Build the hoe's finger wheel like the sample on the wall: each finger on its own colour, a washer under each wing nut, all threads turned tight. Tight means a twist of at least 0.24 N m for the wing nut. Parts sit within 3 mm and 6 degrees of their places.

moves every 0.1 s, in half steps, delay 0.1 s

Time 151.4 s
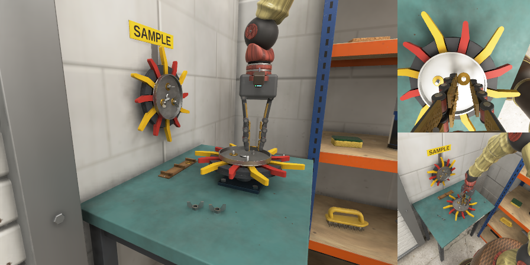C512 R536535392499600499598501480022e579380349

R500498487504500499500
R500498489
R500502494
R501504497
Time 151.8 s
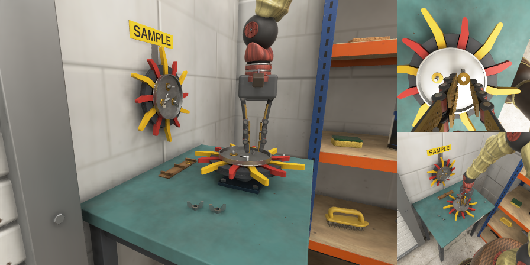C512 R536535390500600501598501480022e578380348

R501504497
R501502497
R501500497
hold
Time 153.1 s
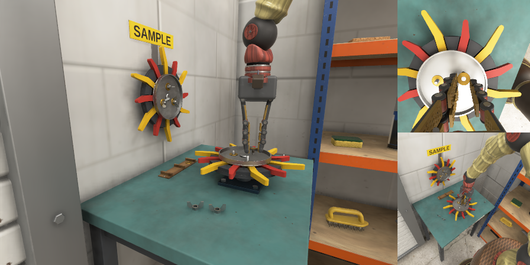C512 R536536392500600501598501480022e578381349

hold
hold
hold
R499498498502512499500
R497498499504528499500
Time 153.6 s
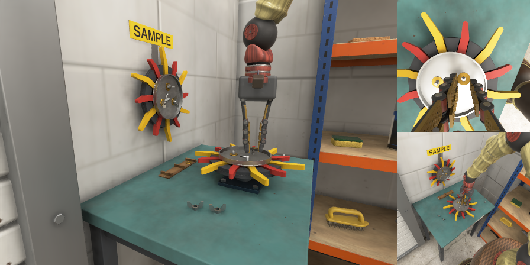C512 R536535393500600501598501479022e578381349

R494498500508552497500
R492498501511576494500
R492500501512588492500
R492500503512586492500
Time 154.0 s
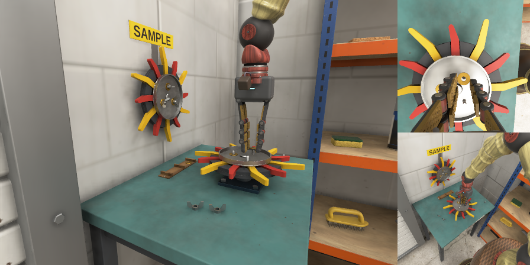C512 R535536393504600506580500439022e575382347

R495498504508564493500
R499498503504540494500
R500498500503520497500
R501496497502506499500
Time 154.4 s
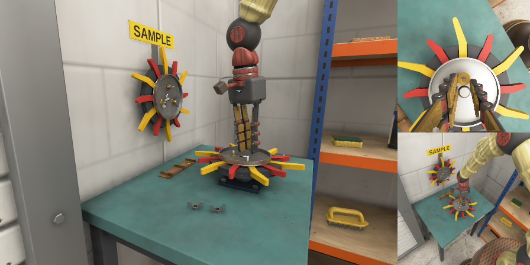C512 R533536394512599507548500412022e572384347

hold
hold
R502498499
R502500499
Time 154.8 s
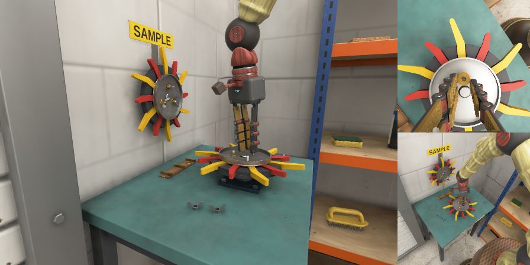C512 R533536394512599507548501412022e572384347

R502500499
R502500499
R501500497
R501500497
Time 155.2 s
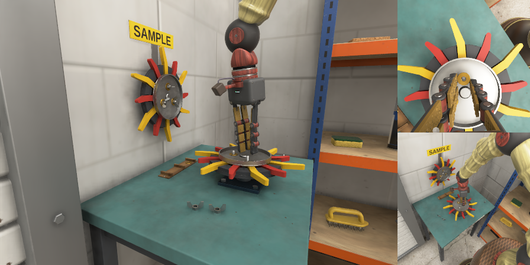C512 R533537394512599507548501412022e572385347

R501500497
R502500499499500503500
R502500499
R502500499499500504500
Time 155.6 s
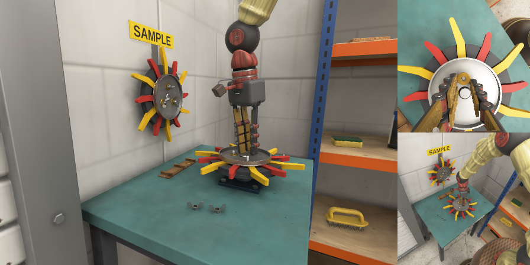C512 R534538394511599507548501412022e572385348

R502500499498500505500
R502498499496500508500
R502498499496500508500
R502496499500500500500
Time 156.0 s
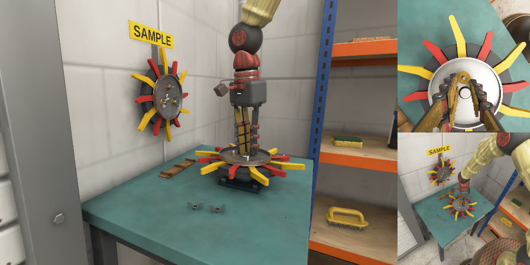C512 R533538394507600505548501412021e574384349

R504496499502500495496
R503496497501500497509
hold
R504496499500500500500
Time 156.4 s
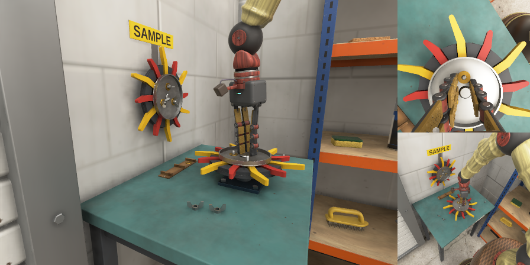C512 R533538394508600505547501412021e573385349

hold
R504498499501500497510
R504498499501500497509
hold
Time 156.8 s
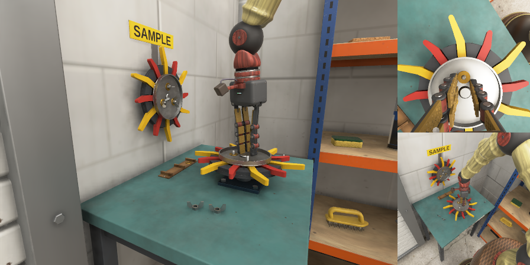C512 R534538394509599506548501412031e573385348

hold
hold
hold
hold
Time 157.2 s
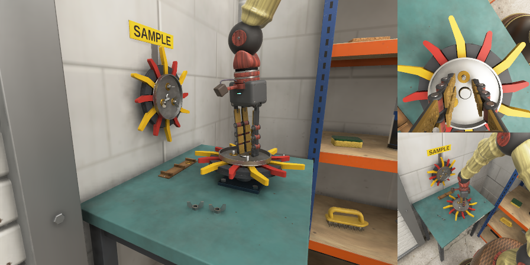C512 R533538394509599506548501412030e573385348

hold
R496484501501494502500
R490472508499484503500
R474466522499462504500
R461472535501438508500
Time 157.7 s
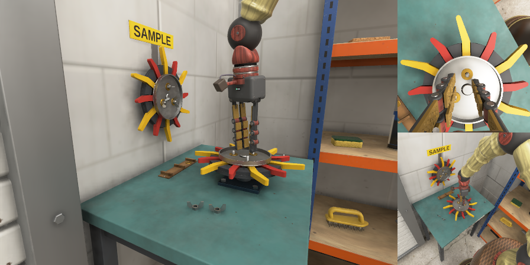C512 R531534396506600507559502419030e574383348

R447482548503416509500
R439492557506404511500
R438498560508402510500
R441500561512404509500
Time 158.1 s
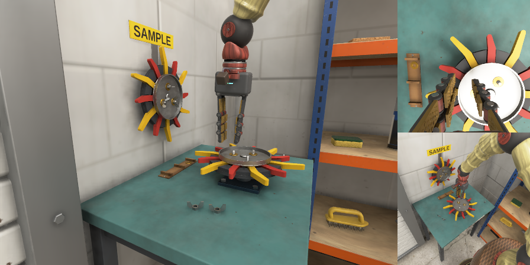C512 R516532410492599511598510482030e572386352

R440508559516406509500
R438518558520406508500
R431536562522408507500
R423556565525410506500
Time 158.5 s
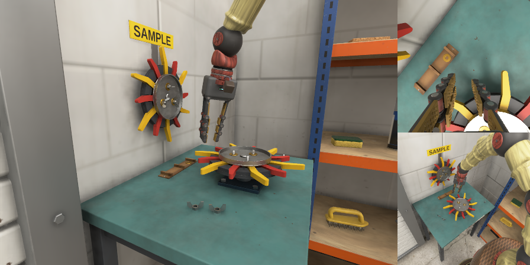C512 R504537421481597514590512541030e568395359

R425566564527416505500
R429564559527422505500
R446548544523440505500
R470526523514464504500
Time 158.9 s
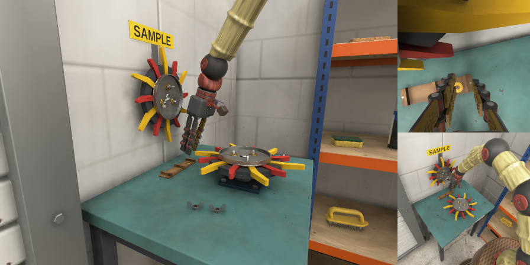C512 R489550434470594517554502584030e562412367

R488506508507484502500
R497498499
hold
hold
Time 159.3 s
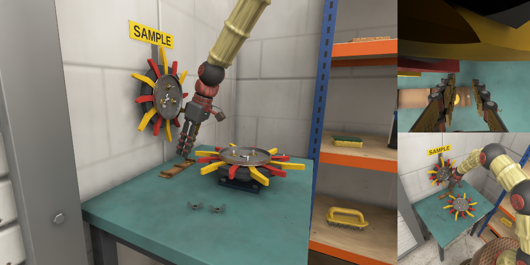C512 R487552436469593518548500588030e562415368

hold
hold
R502500499503500501500
R500502500
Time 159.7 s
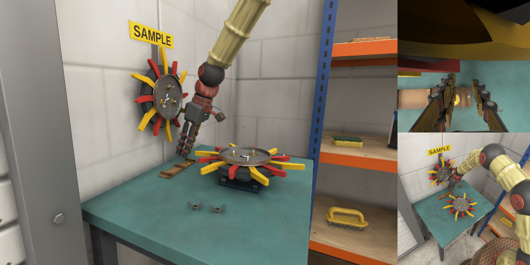C512 R487552436468593518548500587030e562415368

R497508499501500502500
R494510500501500504500
R496510501
R498502501
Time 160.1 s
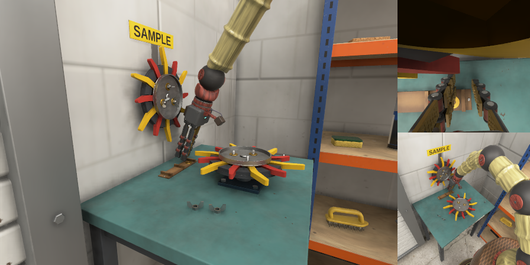C512 R486555437467592519548500588030e561417369

R503500497
R508500493
R515500488
R524500483
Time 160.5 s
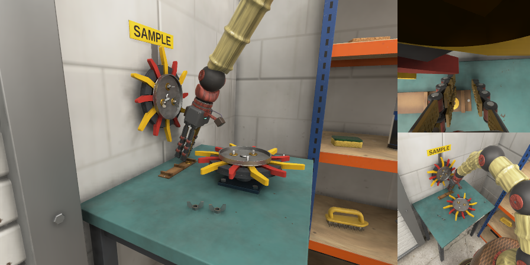C512 R487555436466592519549500587030e562417368

R528500482
R526500484
R519500487
R512498492
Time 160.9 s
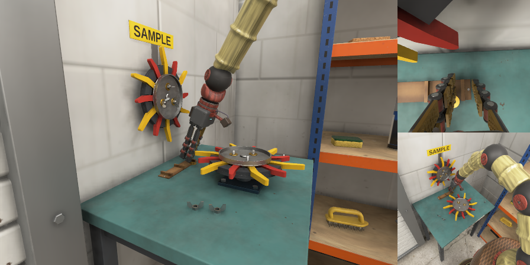C512 R492555433466592519549500587030e564415367

R507494495
R505490496499498498500
R504484494498496494500
R507482489498492488500
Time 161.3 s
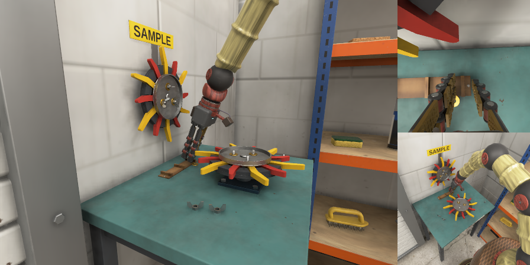C512 R492554433468593518547500588030e564413367

R509490484496486482500
R512498479494482477500
R514502478491480474500
R516502478490480472500
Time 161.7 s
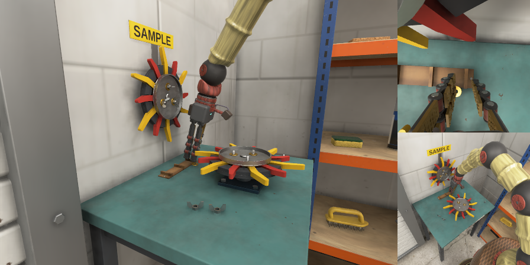C512 R495554429484598509534497594030e561414367

R516502480491480474500
R514500480490482476500
R511500483492488482500
R507496489494492489500
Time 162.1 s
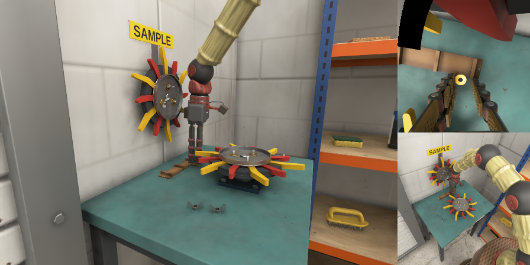C512 R498555425499600501523499597030e557418368

hold
hold
hold
R501500496
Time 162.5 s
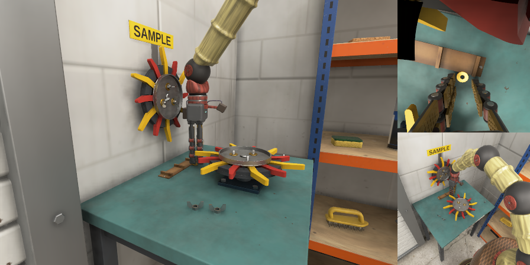C512 R498554425500600501522500598030e556418368

R501504496
R501508496
R501510497
R501508497
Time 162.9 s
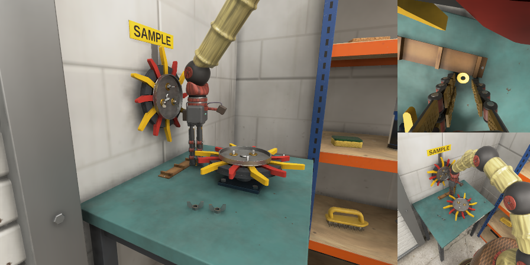C512 R498557425500600500522500598030e556420368

R501504497500502500490
hold
hold
hold
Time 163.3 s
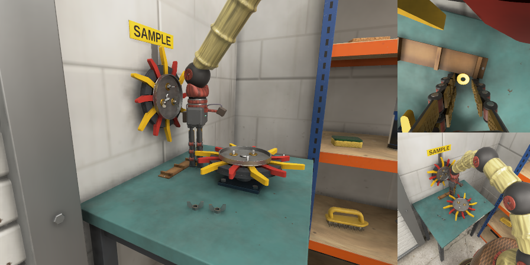C512 R498557425500600500523500597030e556420368

hold
hold
R501498497
R501488497
R503470497500506500496
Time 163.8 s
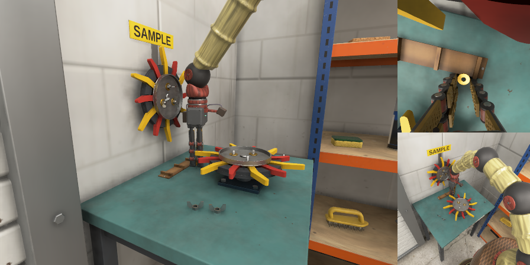C512 R498557425500600500523500597023e556420368

R506440492501526502500
R514416480501548502500
R533404455496572501500
R552408429492592501500
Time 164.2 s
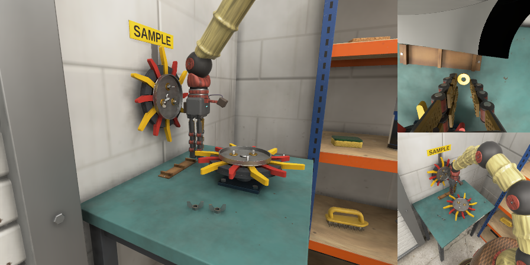C512 R500545422498600501546500589023e561406363

R568430411490602501500
R576454397487606500500
R579480392485606499500
R578492395485604499500
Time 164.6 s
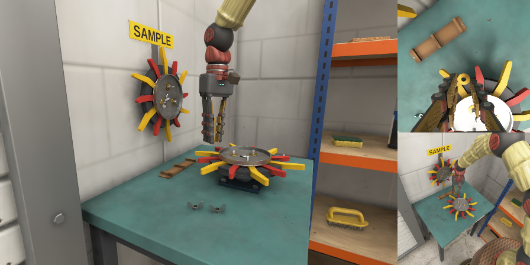C512 R514532403494600496594506533023e572387353

R572500403484594497500
R561502415486580496500
R541510441490554497500
R520514467493530498500
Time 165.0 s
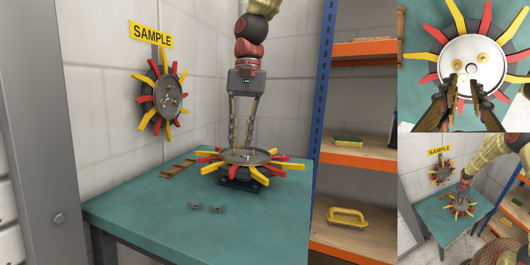C512 R529533383491599491594506466023e579380346

R508510487
hold
R502496499500500500500
hold
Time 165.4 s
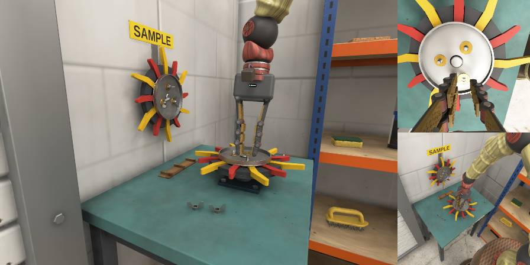C512 R530535382491599489592504461023e578380347

hold
R501498497
R501502497
R501504497
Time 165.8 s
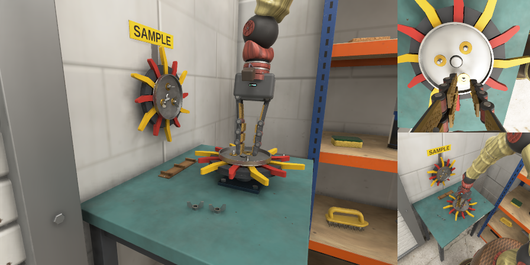C512 R530535382491599490592504461023e578381347

R501504497
hold
R502500499
R502500499
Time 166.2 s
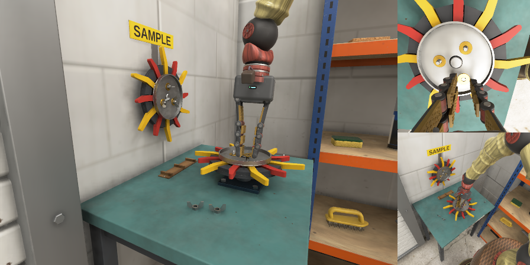C512 R530536382491599490592504461023e578381347

R501502497
R501502497
R501502497
R502502499
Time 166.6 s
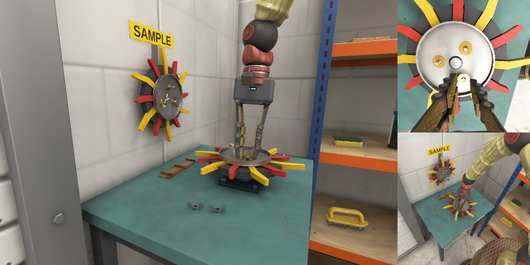C512 R530537382491599490592504461023e577382348

R502504499
R502504499
hold
hold
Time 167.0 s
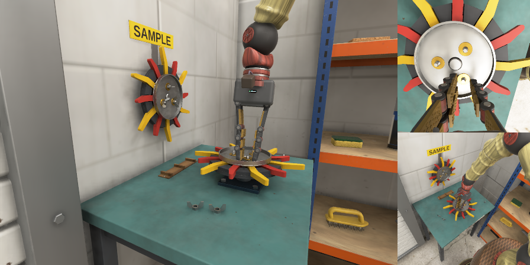C512 R530538382491599490592504461023e577383348

hold
R501498497500500500510
R501498497500500500507
hold
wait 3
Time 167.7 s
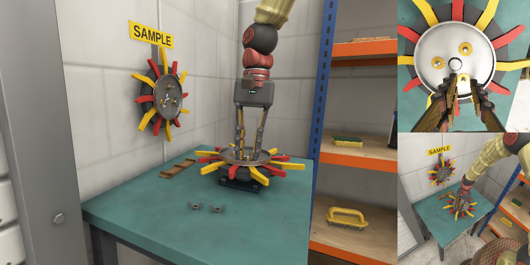C512 R530538382491599490592504461030e577383348

hold
hold
R501490497
R502480499500498500500
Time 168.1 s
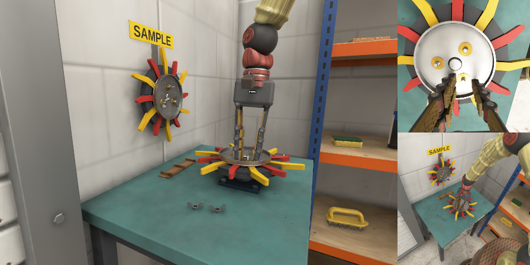C512 R530538382491599490592504461030e577383348

R494470489503488501494
R480468473506470500500
R463476449510448499500
R445486426513426500500
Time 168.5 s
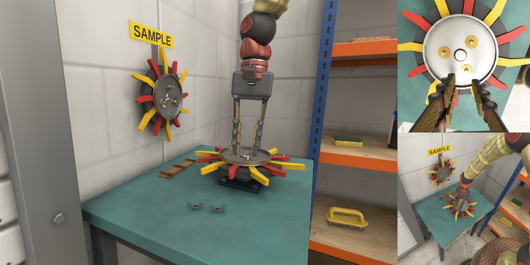C512 R526533377493599492598505482027e576379342

R433496411515410499500
R431498412514402497500
R442506425509400497500
R460518446506402498500
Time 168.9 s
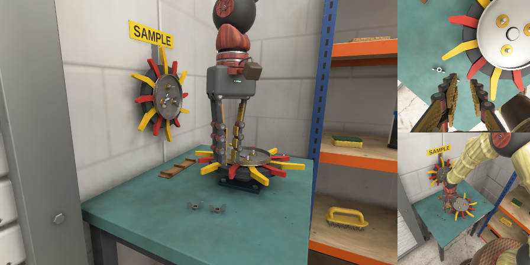C512 R511533359499600500587501550024e567380330

R481538471502402499500
R494556489500402500500
R502566499498408501500
R503564501498418501500
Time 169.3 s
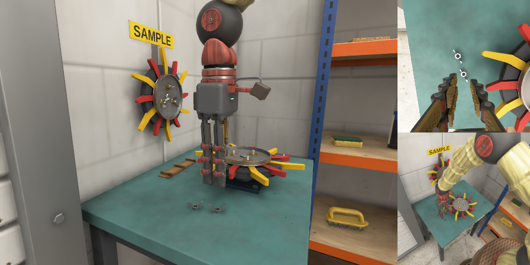C512 R508544355500600501533500595024e559387330

R504550501501438502500
R504528501501464502500
R502508499501484502500
hold
